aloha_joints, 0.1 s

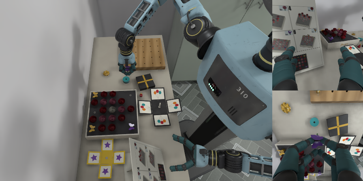R joints 42 107 -67 127 -91 61 43, 307 -410 917, 2 6 -100, -94 34 0, 9, tips 18 -13 130, 19 12 131, -19 6 130, -19 -5 130. L joints -56 28 -24 131 -144 -5 -131, 275 63 886, 80 -54 -26, -56 -83 0, 112, tips 19 66 131, 19 -66 131, -19 -66 131, -19 66 131. Torso joints 741. Base. Camera 483 142 1642, -20 -49 -85, -92 39 -1
[-0.976, 0.492, -0.414, 2.289, -2.511, -0.090, -2.279, 1.00, 0.019, 0.066, 0.131, 0.019, -0.066, 0.131, -0.019, -0.066, 0.131, -0.019, 0.066, 0.131, 0.729, 1.859, -1.174, 2.210, -1.595, 1.060, 0.742, 0.08, 0.018, -0.013, 0.130, 0.019, 0.012, 0.131, -0.019, 0.006, 0.130, -0.019, -0.005, 0.130, 0.741, 0.000, 0.000, 0.000]

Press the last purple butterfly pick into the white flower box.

[-0.975, 0.493, -0.415, 2.289, -2.510, -0.090, -2.278, 1.00, 0.019, 0.066, 0.131, 0.019, -0.066, 0.131, -0.019, -0.066, 0.131, -0.019, 0.066, 0.131, 0.720, 1.716, -1.110, 2.290, -1.703, 1.151, 0.968, 0.00, 0.018, -0.004, 0.127, 0.019, -0.004, 0.124, -0.019, -0.008, 0.123, -0.019, 0.009, 0.123, 0.741, 0.000, 0.000, 0.000]
